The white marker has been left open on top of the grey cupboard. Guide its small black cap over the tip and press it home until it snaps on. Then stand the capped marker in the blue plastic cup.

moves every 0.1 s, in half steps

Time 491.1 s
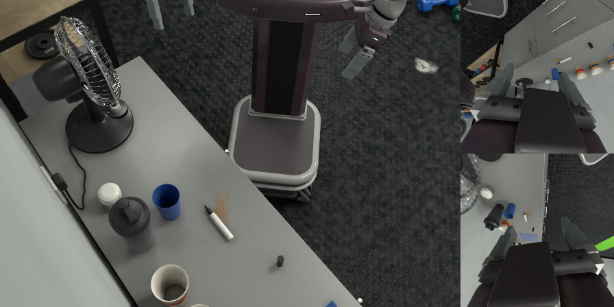C560 R461736487514590459569521569094e494641546 L567742454459590484494480402094e588644514

R500498502500500500460 L500498500500500500460
R503502493500500500460 L497502492500500500460
R506508479500500500460 L490508479500500500465
R510514464 L483516460496506499500
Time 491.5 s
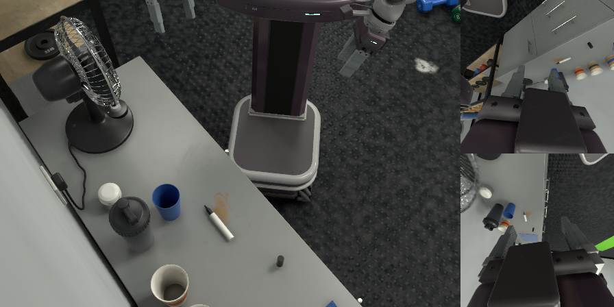C560 R462737484514591460569521569094e493641545 L566743451459590484494480402050e587644512

R512516451498500498500 L478520445487514496500
R516520440497502496500 L474524433477522494500
R519524432497502494466 L471526428470530491500
R523528423497502492500 L471526424465534488500
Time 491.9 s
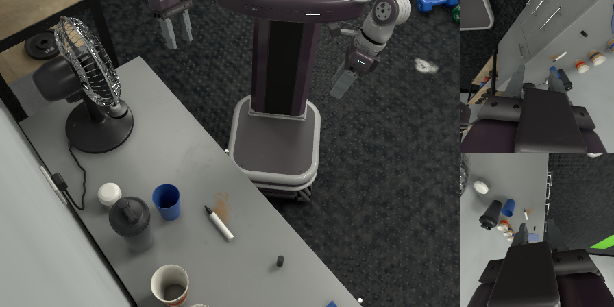C560 R465742471516590459570519569042e486642536 L560748437460589477475465410050e585648501

R525530412494504491500 L471524424461538486500
R527532408494504489500 L471524426459540485500
R526532406494504489500 L473524427460538482500
R528532406494504489500 L474522431460538479500
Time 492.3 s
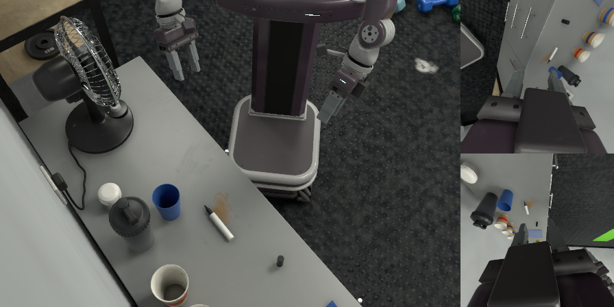C560 R470750451521588457573515566042e479647520 L553754421462585464447448433050e582655491

R529530408494504487500 L475520435460538479500
R529530408494504487500 L475518437461536476500
R527530408494504487500 L477518435461536474500
R526530406494504487500 L477518435463536472500
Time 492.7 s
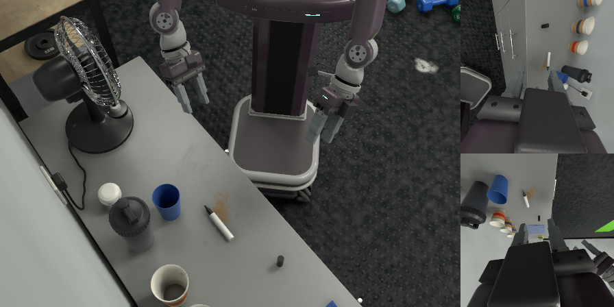C560 R476757431528584454576510564042e476656503 L548759406465580451423446466050e577663485

R528530406494504487500 L477518435462534470500
R528532406494504487500 L476518433462534470500
R526532406494504489500 L476518433464534468500
R527528410494504489500 L474520431466532465500
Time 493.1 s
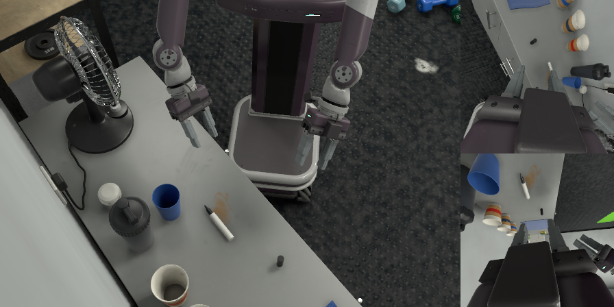C560 R481765411534581452578504562042e475668489 L542764392469573439408461500050e574676480

R526528414494504489500 L474520429466530465500
R523526421496504490500 L472520432468526467500
R520522430497504492500 L474518433470524469500
R517518436 L475518435473520472500
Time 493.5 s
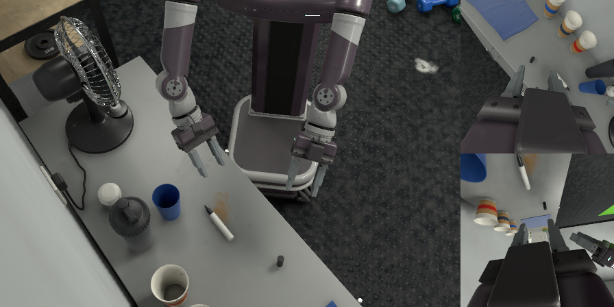C560 R485771395538578450580500560042e476681478 L536769377473566430404486524050e569691475

R515518445495502497500 L477516439478518475500
R514516453 L479514447485512482500
R511512459498500498500 L480512453490506492500
R509508468 L483510462493502497500
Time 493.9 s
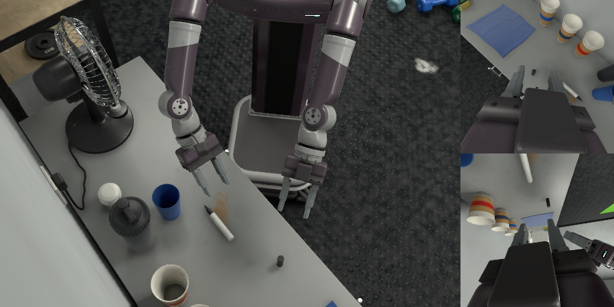C560 R488775384538577449580500560042e477692472 L531773366475562426405499532050e565700467

R508506474 L489508471
R506504485 L493504485
R503500495
L502496502
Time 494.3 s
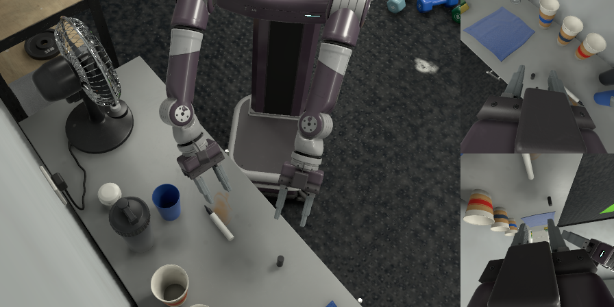C560 R489776381539577449580500560042e478696470 L530774362475562425405500532050e563703463

L502496502500500500500
hold
hold
L503498504
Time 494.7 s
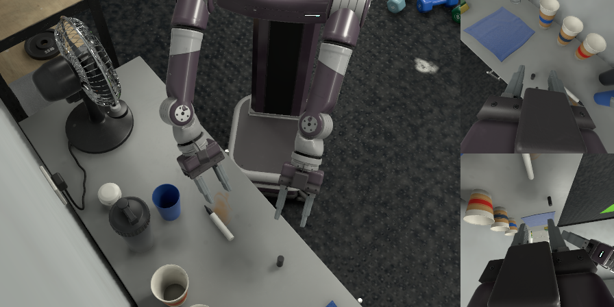C560 R489776381538577449580500560042e478696470 L530774362475562425405500532050e563703462

hold
hold
R503494506
hold
hold
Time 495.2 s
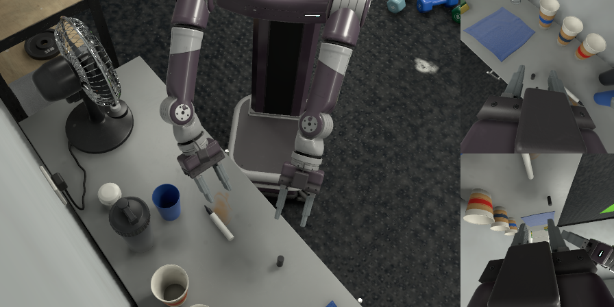C560 R489775382538577449580500560042e478696470 L530774362475562425405500532050e563703463

hold
L501500504
R501506504e500514498 L501506504e500512498
R501520504e500528498 L503520504e500526498
R500536502e500542498 L503536504e500540498
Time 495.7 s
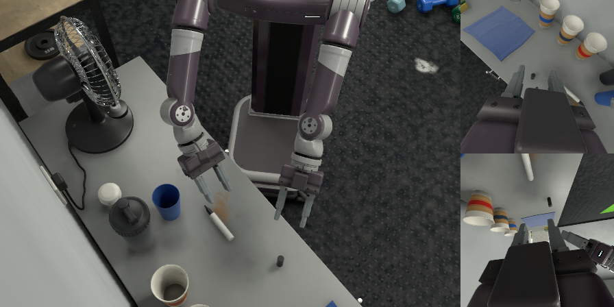C560 R489777382538577449580500560042e478698470 L530776362475562425405500532050e563705463

R500546502e499550496 L503546504e500550498
R500548502e499552496 L501550504e500554498
R503544504e500548498 L501544504e500550498
R503538504e500546498 L501538504e500544498
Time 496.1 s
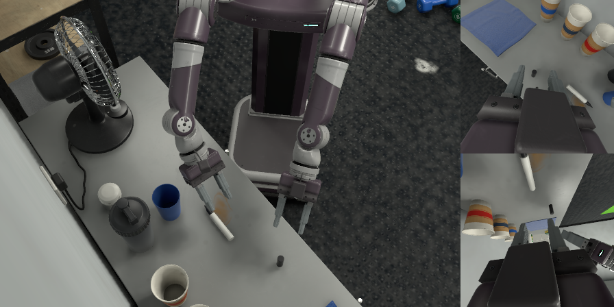C560 R489788381538577449580500560042e478707470 L530786362475562425405500532050e563715463

R501538504e500546498 L503536504e500542498
R501538504e500546498 L503538504e500542498
R500538502e500546498 L503538504e500542498
R502536502e500544498 L501538504e500540498
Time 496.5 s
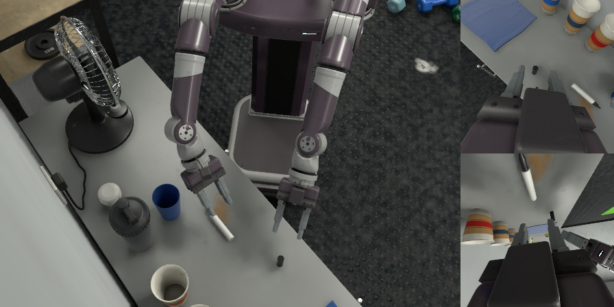C560 R489796382538577449580500560042e478716470 L530795362475562425405500532050e563724463

R503534504e500542498 L501534504e500540498
R501536504e500542500 L503536504e500540498
R501536504e500544498 L503534504e500540498
R500528502e500538500 L503530504e500532498
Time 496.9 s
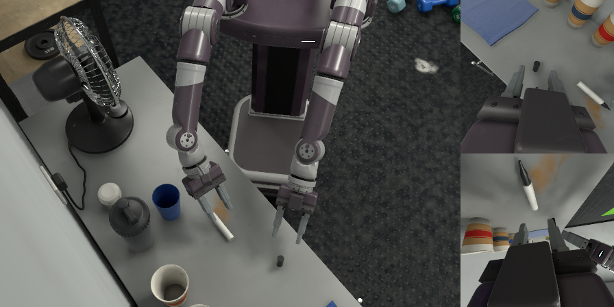C560 R489804382538577449580500560042e478724470 L530803362475562425405500532050e563732463

R502514502e500526500 L501516504e500520498
hold
hold
hold
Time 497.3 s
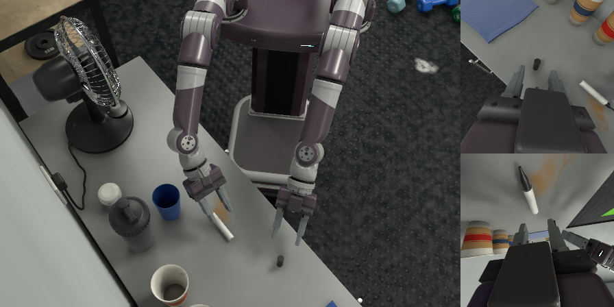C560 R489806382538577449580500560042e478727470 L530805362475562425405500532050e563734463

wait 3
R501498504
hold
hold
L500498502
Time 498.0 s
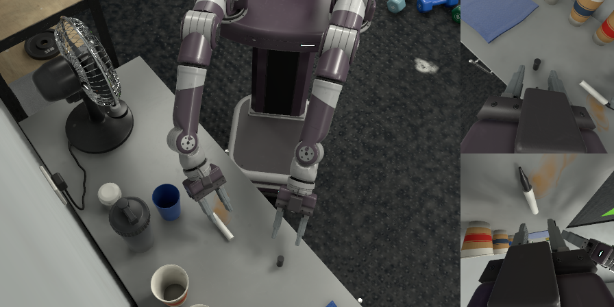C560 R489806382538577449580500560042e478727470 L530805362475562425405500532050e563734463

L500496502498500500500
hold
R504504497 L500504498
R508512488 L496512490
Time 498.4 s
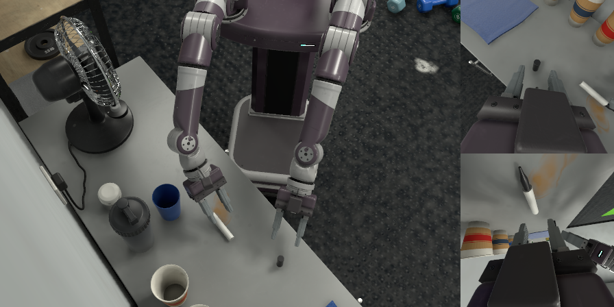C560 R489807381538577449580500560042e478727470 L529806361475561425405500532050e563735463

R511522482 L495522483
R513530480 L492526475
R513532482 L492526475
R510528486 L490520479500502502500
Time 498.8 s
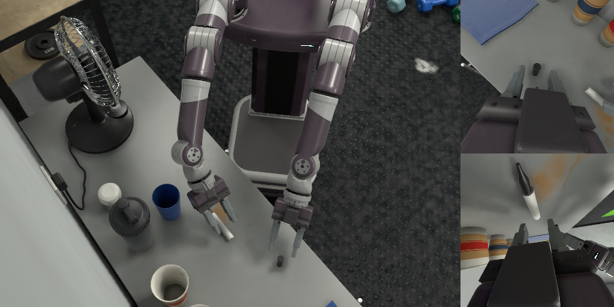C560 R492814376538577449580500560042e479736467 L527811356475561425405500532050e561740457

R507524493 L491514481
R505524495 L492512479498500500500e499562494
R506528499 L494516479e498576498
R504524499 L495514483e500576500
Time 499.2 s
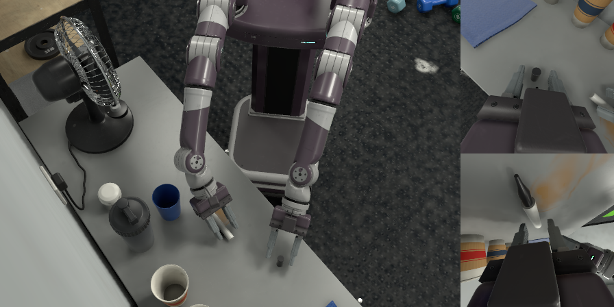C560 R493820375538577449580500560042e480743466 L526815352473558423406499533050e560748455

R502512500 L495504485e500566502
R500504502 Le498560502
Le498558502
Le498550502
Le498550502
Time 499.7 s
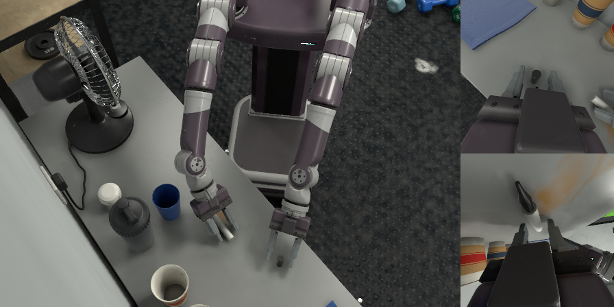C560 R492821374538577449580500560042e480746466 L526815351472557422406499533050e561751455

Le498550502
Le498550502
Le498550502
Le498550502
L503498506500500500500
hold
R501496504500498500460 L503498506500500500460
R501496504500498500460 L501498506500500500460
R501498504500500500476 L501498506500500500460
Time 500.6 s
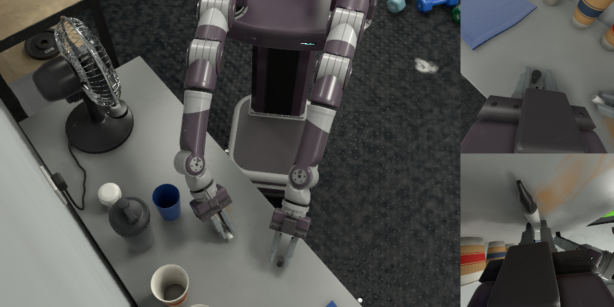C560 R492821374539577449580500561016e479746466 L526815351472557422406499533017e561751455

L503498506500500500483
hold
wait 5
R501488504494496503500 L501486508
R501478504491488508500 L499474508
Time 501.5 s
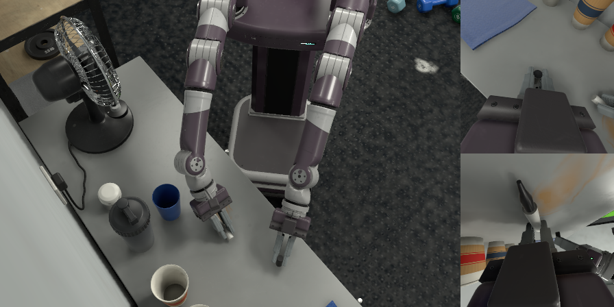C560 R492821374539576448579501561016e480745466 L526815351472557422406499533016e561750455

R501474506486480513500 L496464511500502498500
R503476506481472520500 L493460515502504498500
R503474506476466524500 L485454519502508498500
R501474508473460529500 L480452524503512495500
